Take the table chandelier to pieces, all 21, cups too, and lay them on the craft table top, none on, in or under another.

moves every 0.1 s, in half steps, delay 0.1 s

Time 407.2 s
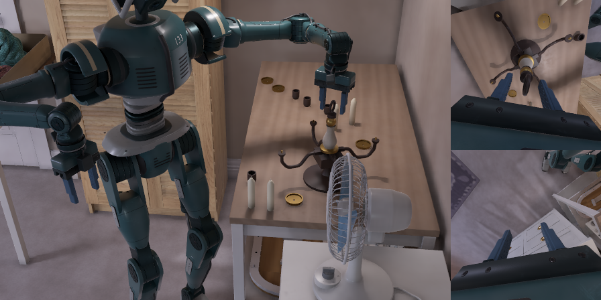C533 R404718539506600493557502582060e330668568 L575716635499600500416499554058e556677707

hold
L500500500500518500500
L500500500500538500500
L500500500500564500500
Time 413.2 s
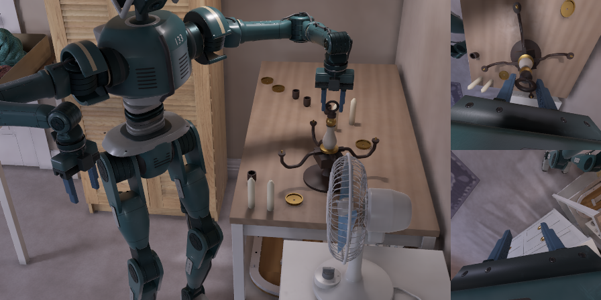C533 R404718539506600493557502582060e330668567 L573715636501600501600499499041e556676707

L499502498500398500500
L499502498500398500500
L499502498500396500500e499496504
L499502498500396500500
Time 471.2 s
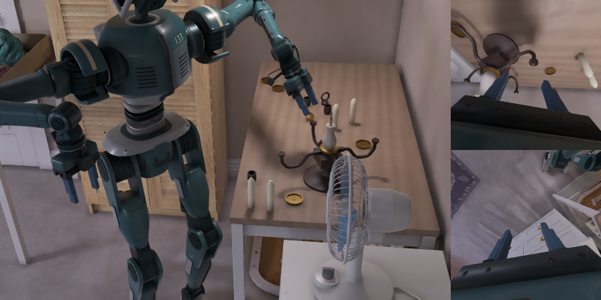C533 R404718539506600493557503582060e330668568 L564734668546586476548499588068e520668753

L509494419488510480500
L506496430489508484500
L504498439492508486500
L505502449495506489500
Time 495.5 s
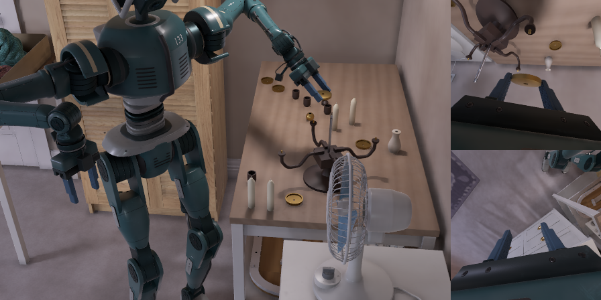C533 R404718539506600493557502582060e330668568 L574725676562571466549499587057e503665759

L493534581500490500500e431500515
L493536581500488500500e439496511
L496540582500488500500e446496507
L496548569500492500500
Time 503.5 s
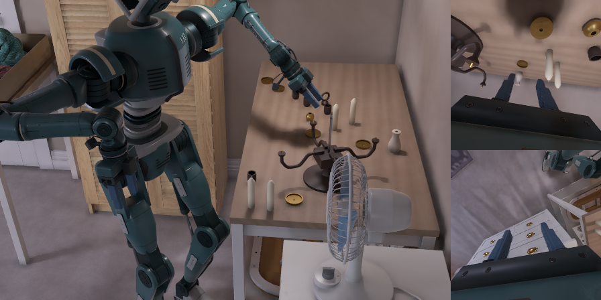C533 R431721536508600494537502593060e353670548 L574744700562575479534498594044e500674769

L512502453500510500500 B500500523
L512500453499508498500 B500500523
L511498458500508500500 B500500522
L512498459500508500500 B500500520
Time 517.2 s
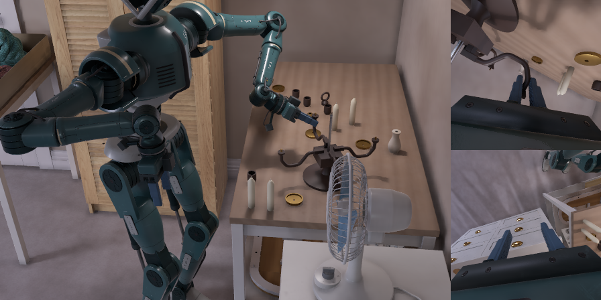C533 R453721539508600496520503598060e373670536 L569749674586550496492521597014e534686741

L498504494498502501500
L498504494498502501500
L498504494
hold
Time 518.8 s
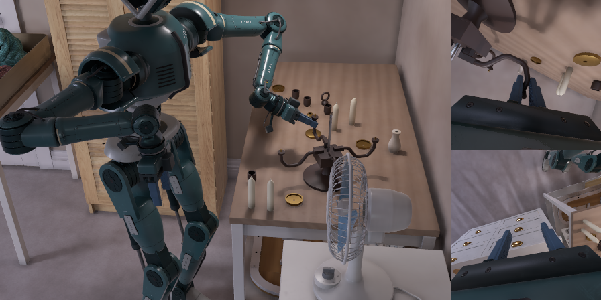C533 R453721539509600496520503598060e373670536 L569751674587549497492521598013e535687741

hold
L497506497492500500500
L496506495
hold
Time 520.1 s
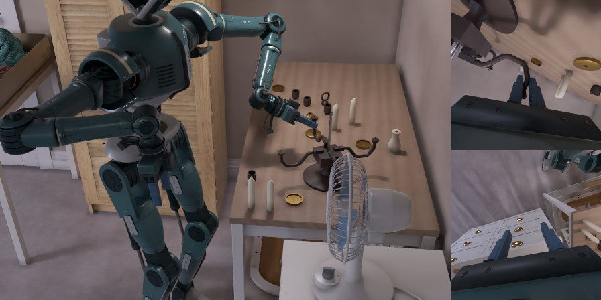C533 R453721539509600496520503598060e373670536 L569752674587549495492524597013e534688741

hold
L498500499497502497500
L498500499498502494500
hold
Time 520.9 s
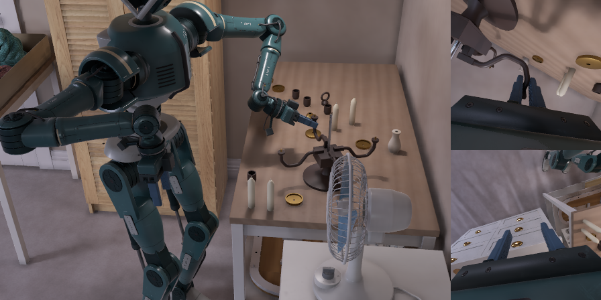C533 R453721539508600496520503598060e373670536 L569751674590543495494524597013e534688740

L496494499498500501500
L496496499
L498500499
L498502499
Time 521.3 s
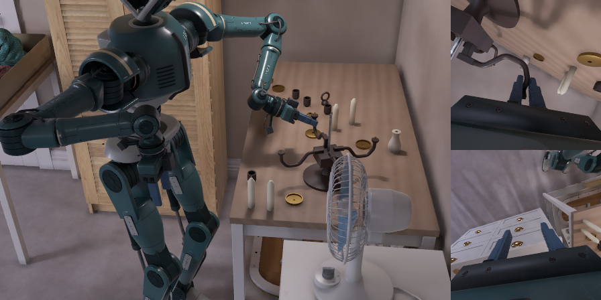C533 R453720539509600496520503598060e373670536 L569749674590543495493525597013e534688741

hold
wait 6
L498498499
L498492499
L498488501
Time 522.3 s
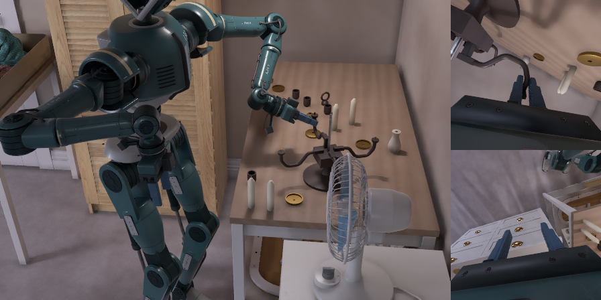C533 R453721539509600496520503598060e373670536 L569749674590543495494525597013e534688741

L497486503
L497486503
L499488502
hold
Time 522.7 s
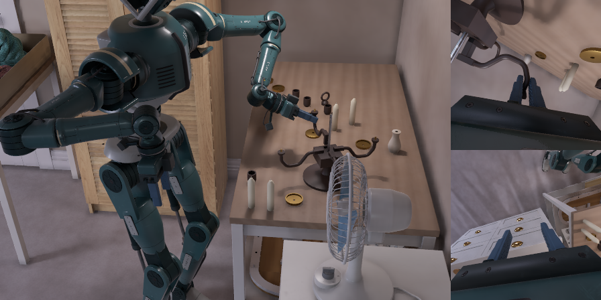C533 R453721539509600496520502598060e373670536 L569745674590544494494525597013e534686742

L498496501
hold
hold
L500500500
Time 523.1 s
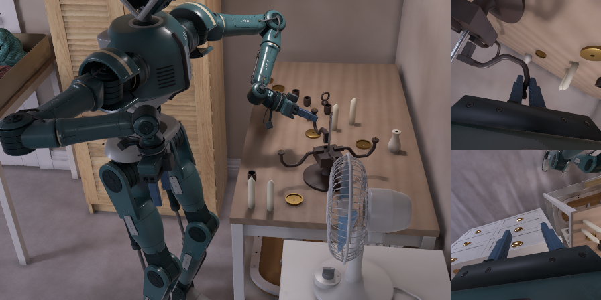C533 R453721539509600496520502598060e373670536 L569745674590544495494525597013e534686743

hold
L500500500
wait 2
L499498504499500502500
L497496511499502504500
L497492519500502508500
L496492524499502513500
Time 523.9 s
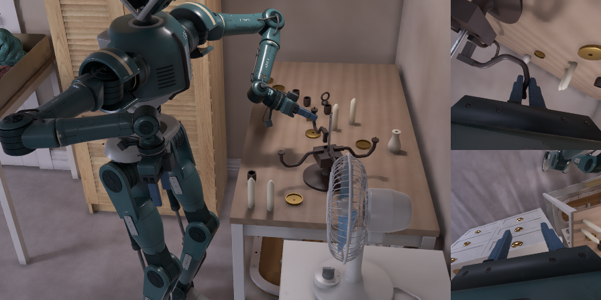C533 R453721539509600496520502598060e373670536 L568744676588547494494524597013e532684746

L498492530498502515500
L495492536498502517500
L493494541499502521500
L489496544501502525500
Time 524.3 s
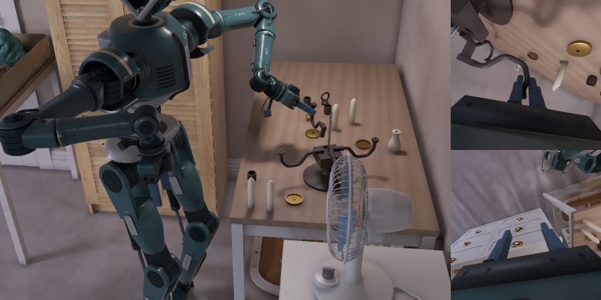C533 R453721539509600496520502598060e373670536 L567743684581558492492523597013e524679757

L489500544501504527500
L490504546501504527500
L490504548500504529500
L489504551500504531500
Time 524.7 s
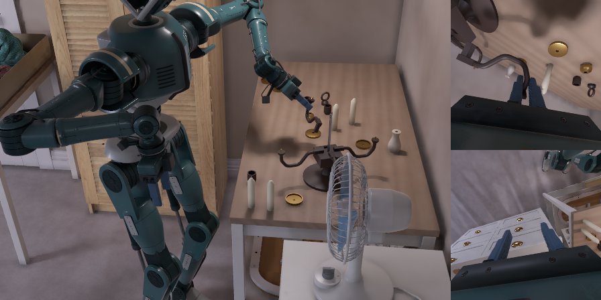C533 R453721539509600496520502598060e373670536 L565744694567574491490520597013e512675767

L488504549500504531500
L488504547500502529500
L488504547500502529500
L488506549500504531500
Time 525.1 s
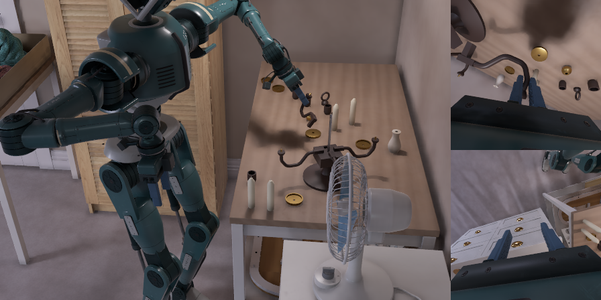C533 R453721539509600496520502598060e373670536 L563745704548587490489518598013e502673773

L488506549500504531500
L488504547500504529500
L486504547500504531500
L485504550500504531500
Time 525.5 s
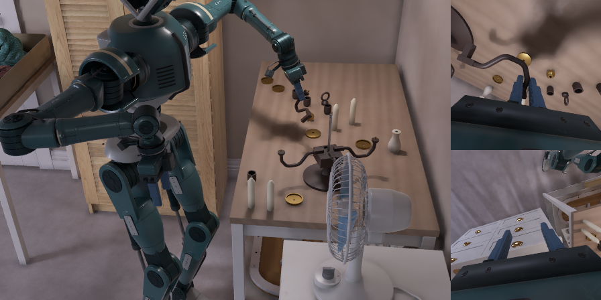C533 R453721539509600496520502598060e373670536 L560746714527596489488515598013e497672775

L487506551500504531500
L488512553500504531500
L489518559500504531500
L490522563502504529500
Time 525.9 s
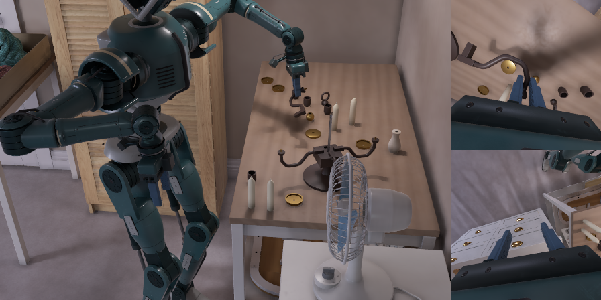C533 R453721539509600496520502598060e373670536 L558748724506599489488512599013e496672776

L489526567502504531500
L489528567502504531500
L491526565500504531500
L488526563500504529500
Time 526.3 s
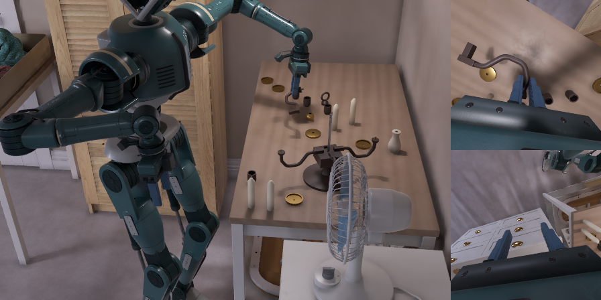C533 R453721539509600496520502598060e373670536 L555754740481598490489508599013e501672773

L489524559501504527500
L490524555502504524500
L493528543501502520500
L496532532500502515500
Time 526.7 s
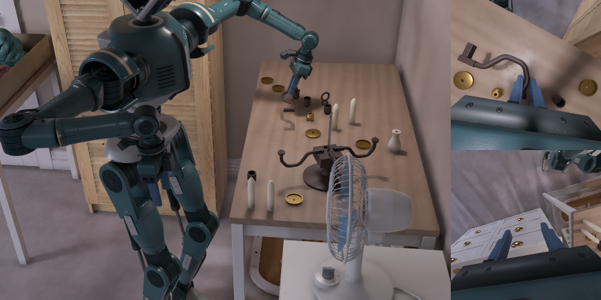C533 R453721539509600496520502598060e373670536 L553760752463593491490506599013e508674770

L497536519
L498538509501500504500
L499538502501500502500e524504483
L500536500
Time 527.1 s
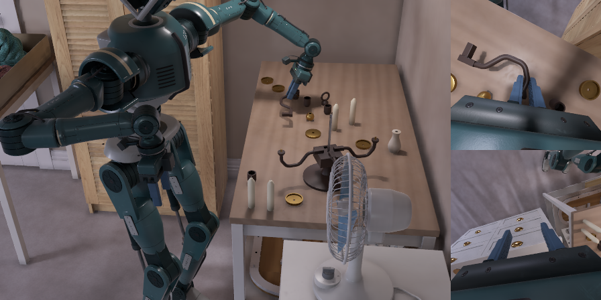C533 R453721539509600496520502598060e373670536 L553768754459591492491505599013e513676766

L499528498
L499522498
L502516499
L500512500
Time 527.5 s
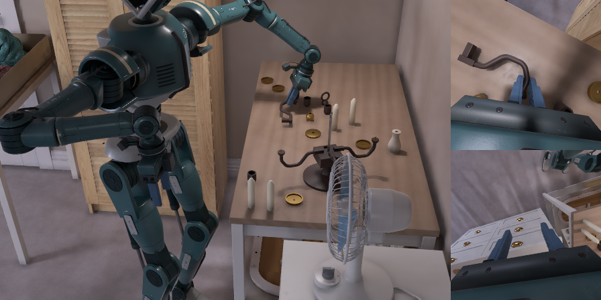C533 R453721539508600496520502598060e373669536 L553773754459591492491505599013e516677764

hold
hold
hold
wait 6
L500506500
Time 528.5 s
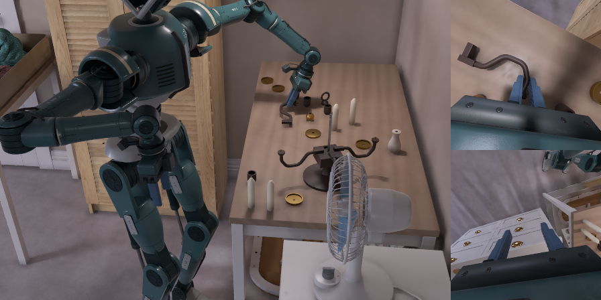C533 R453721539509600496520502598060e373669536 L553775754459591492491505599013e516677764

L502514499
L502518499
L500514500
L498506501
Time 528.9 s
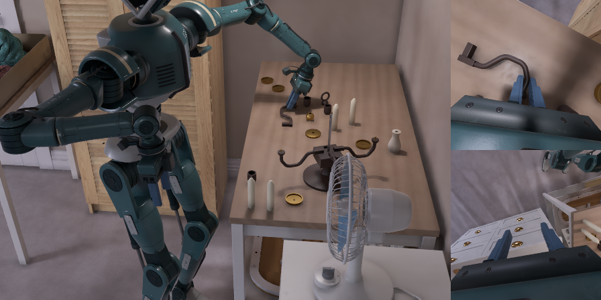C533 R453721539509600496520502598060e373669536 L553778754459591491491506599013e518679762

hold
hold
L500502500502502501521
hold
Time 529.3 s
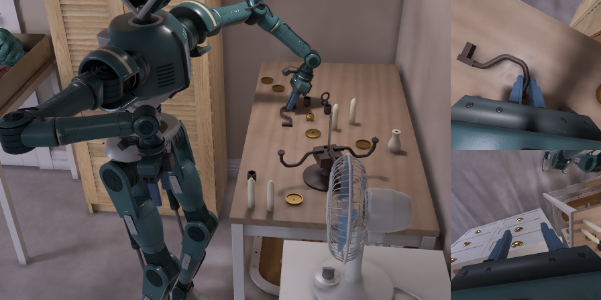C533 R453721539509600496520502598060e373669536 L553778754459591491491506599013e518679762

L500502500502500499500
hold
hold
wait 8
L502492501500500500505
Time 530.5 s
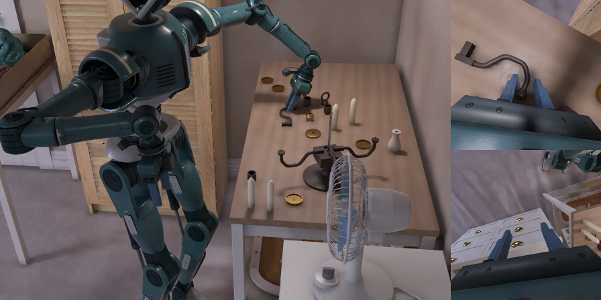C533 R453721539509600496520502598060e373669536 L553778754459591492491505599034e518679762

L507482502
L511474501
L513470501500500500497
L512466497499502498500
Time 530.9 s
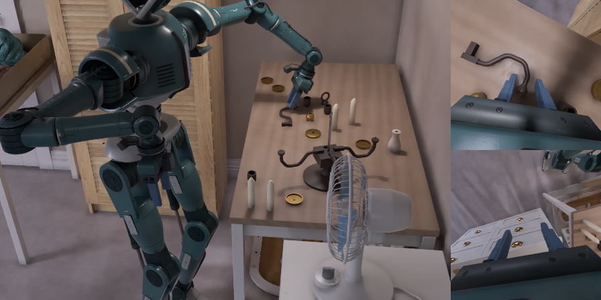C533 R453721539509600496520502598060e373669536 L555774754459591492491505599037e517678763

L512464491496506495500
L506466478495510491500
L499470467494512487500
L495472452491516484500
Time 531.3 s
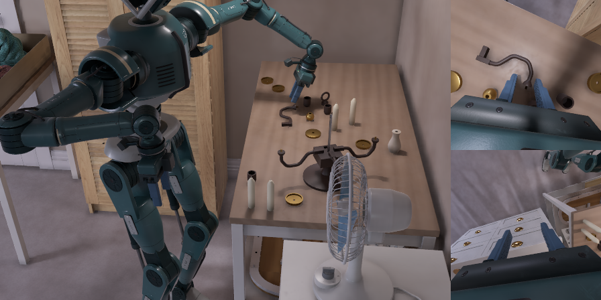C533 R453721539509600496520502598060e373669536 L556766750465593492498508600036e513675767

L494474441488520480500
L493474436487520477500
L490474432487522477500
L488472433487522477500
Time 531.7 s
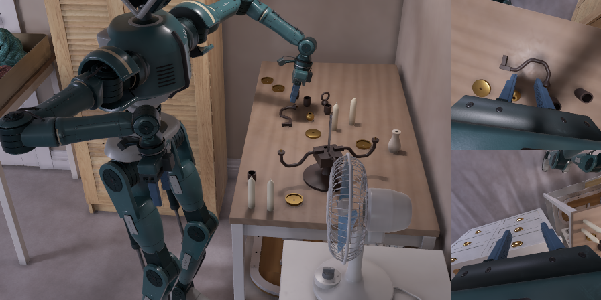C533 R453721539509600496520502598060e373669536 L555761739477597489512515598036e507672770

L490470432487522477500
L490472434487522477500
L488476433487522477500
L488484435487522477500
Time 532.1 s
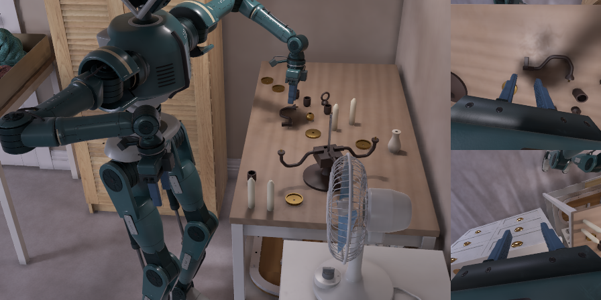C533 R453721539509600496520502598060e373669536 L552754722494598482534519592036e500670774

L489490439487524477500
L490494441487524475500e489504505
L488496441487522477500e491506505
L489496439487522477500
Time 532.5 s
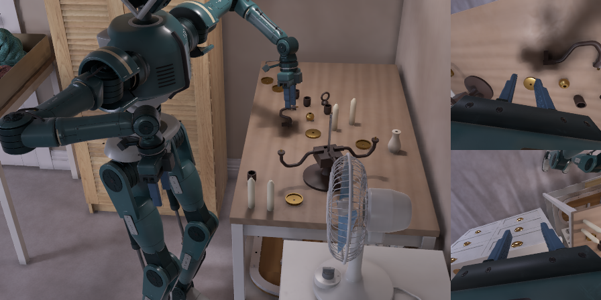C533 R453721539509600496520503598060e373669536 L550753711506596474550519584036e498670775

L489494437487522475500
L486496435487524475500
L487494437487522477500
L487494437487522477500
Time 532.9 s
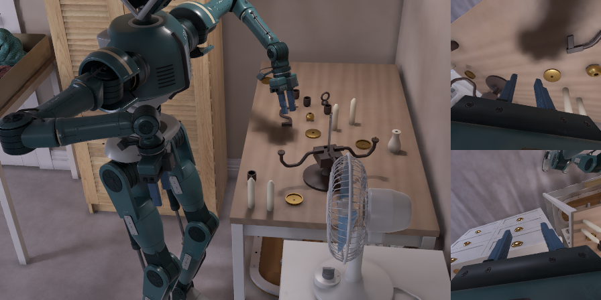C533 R453721539509600496520503598060e373670536 L547752696519590462569515571036e499670774

L485496438487524477500
L484496440487524477500
L484494442487522475500
L484494440487522475500
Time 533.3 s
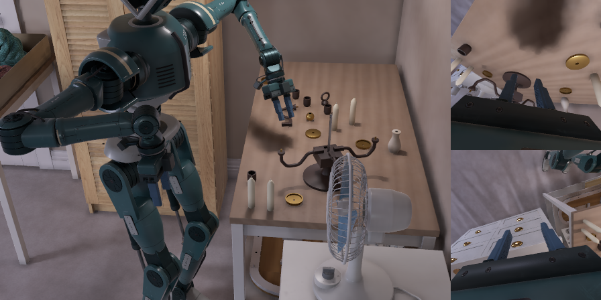C533 R453721539509600496520502598060e373670536 L544751683528582450582507557036e502672773

L484494442489522476500
L486494440489522476500
L486492440487522477500
L486492442487522477500
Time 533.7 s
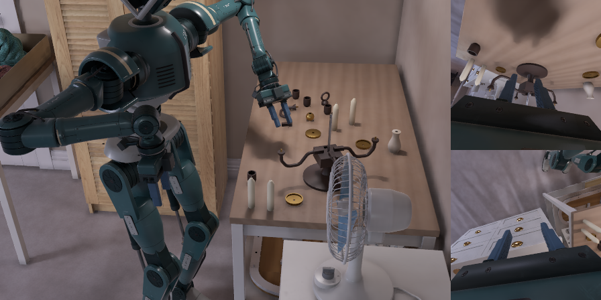C533 R453721539509600496520502598060e373670536 L541750672532573440590498544036e507674770

L485494446490520478500e537508475
L485496444490518480500e542512470
L486498442491516482500e544518465
L490500441494514485500e543524461
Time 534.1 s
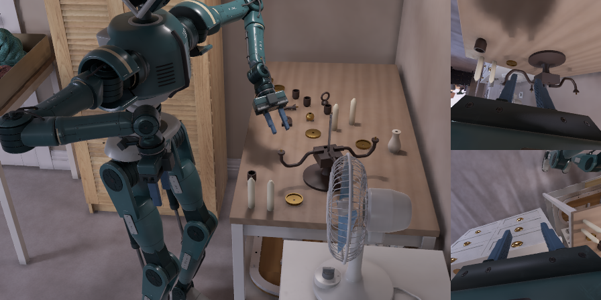C533 R453721539508600496520502598060e373669536 L537749659533562429594485531036e517677763

L487500439494512487500
L489504445493510489500
L489504451493510489500
L490502457495508491500
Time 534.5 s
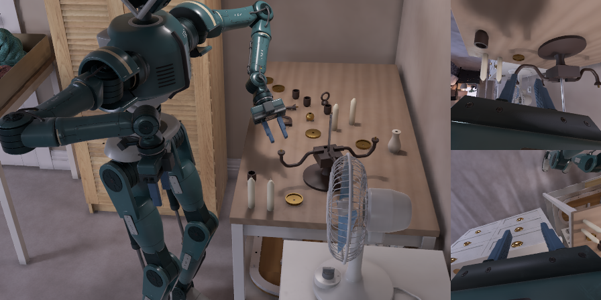C533 R453721539509600496520502598060e373669536 L534750647532556423595479524036e525683755

L490500463497506490500
L491502467496506493500
L493502473496506495500
L495502483499504496500
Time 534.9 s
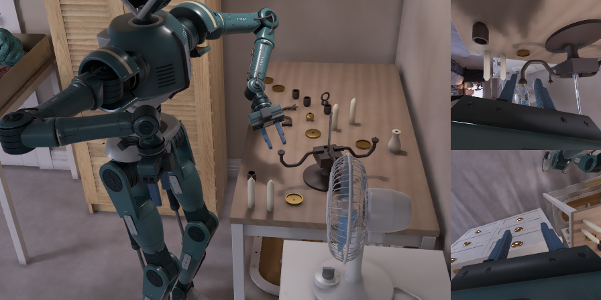C533 R453721539509600496520502598060e373669536 L532750640531552421594474520036e529687749

L499500488
L500500494499502498500
hold
hold
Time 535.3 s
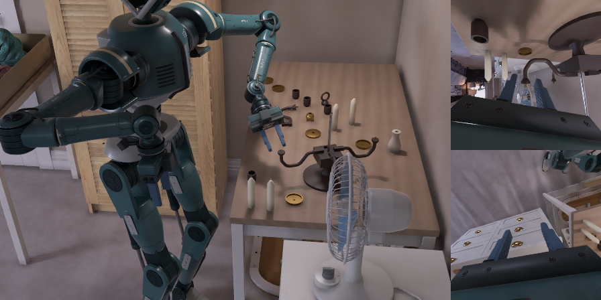C533 R453721539509600496520502598060e373669536 L532750638531552420594472518036e529688748

hold
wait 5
L505508486
L509516473
L512522461
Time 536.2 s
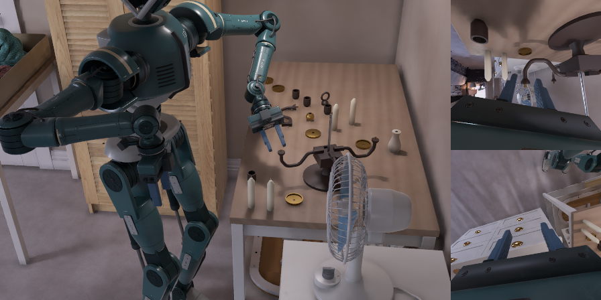C533 R453721539509600496520503598060e373669536 L533751636531552420594472518036e531690745

L514526459e523516454
L509524466500502500500
L508516475
L503508487
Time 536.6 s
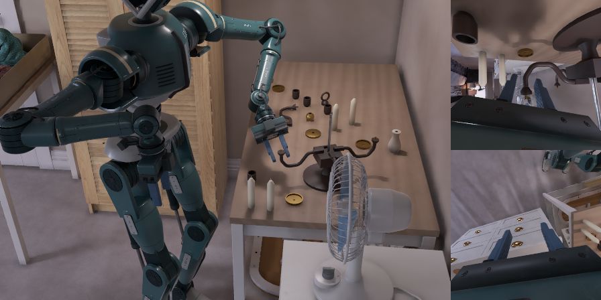C533 R453721539509600496520502598060e373669536 L535756629530552420594472518036e534692738

hold
hold
hold
L500500500500500500493
hold
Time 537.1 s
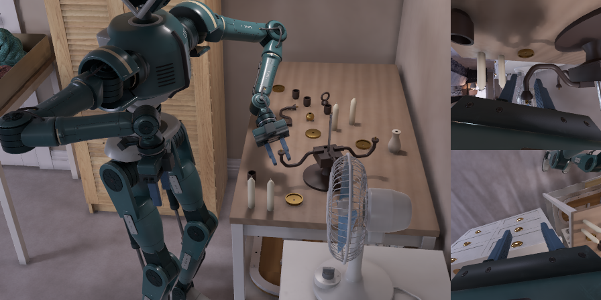C533 R453721539509600496520502598060e373669536 L536757627530552420594472518036e535693737

hold
L500500500500500500493
hold
L500500500500500500493
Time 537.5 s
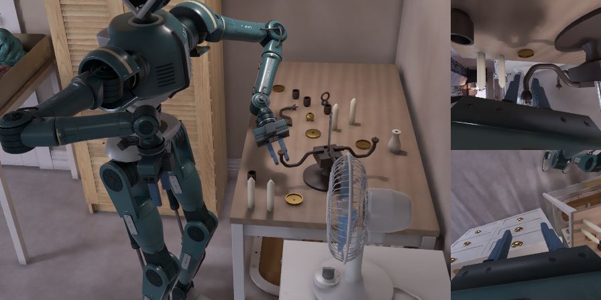C533 R453721539509600496520502598060e373669536 L536757627530552420594472518022e535693737

hold
L498500499501500502494
hold
hold
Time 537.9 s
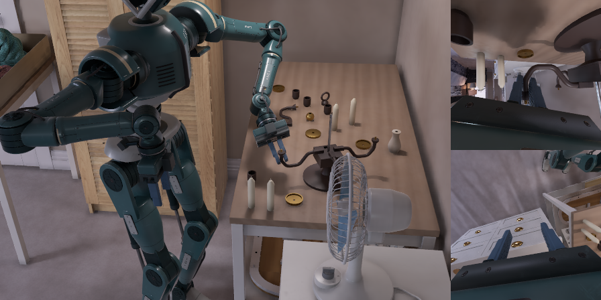C533 R453721539509600496520502598060e373669536 L536757627530552420595473518014e535693737

hold
L498498501499502498495
hold
L498498499
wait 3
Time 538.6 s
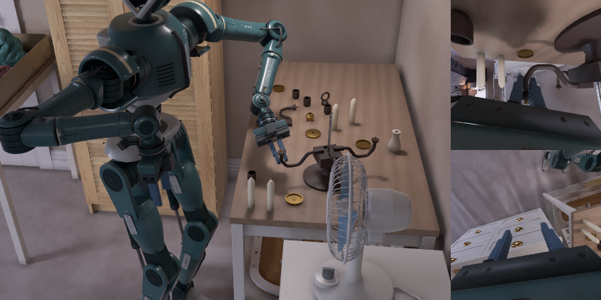C533 R453721539508600496520502598060e373669536 L536757628530552420595473518013e535693737

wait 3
L498494499
L498488499
L498482501
L498482501
L500484500
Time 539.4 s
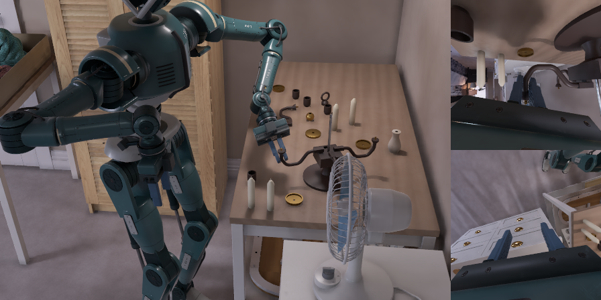C533 R453721539508600496520502598060e373669536 L536755628530552420595473518013e535691737

L500486500
hold
hold
hold
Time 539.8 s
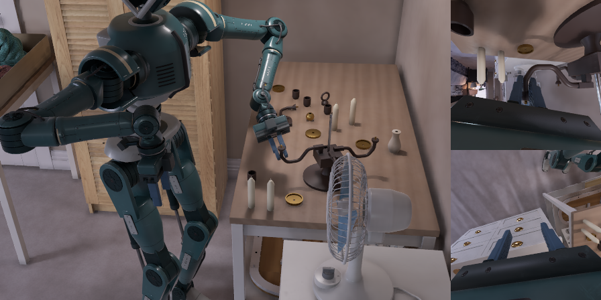C533 R453721539509600496520502598060e373669536 L536753628530552420595473517013e535691738

L500492500
L500484500
L500482500
L500486500
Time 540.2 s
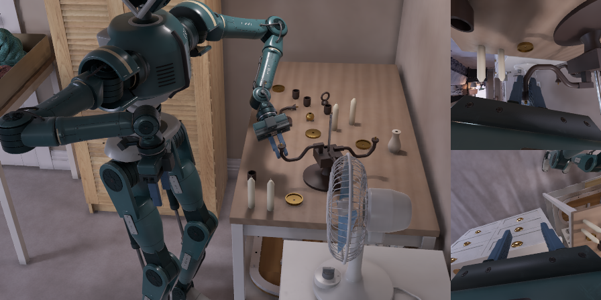C533 R453721539509600496520502598060e373669536 L536750628530552420595473518013e535689738

L500490500
hold
L500498500
hold
L500498500
L500492500
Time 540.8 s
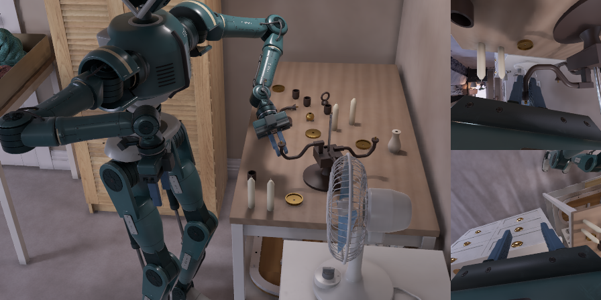C533 R453721539509600496520502598060e373669536 L536749628530552420595473517013e535688738

L500484500
L500482500
L500484500
hold
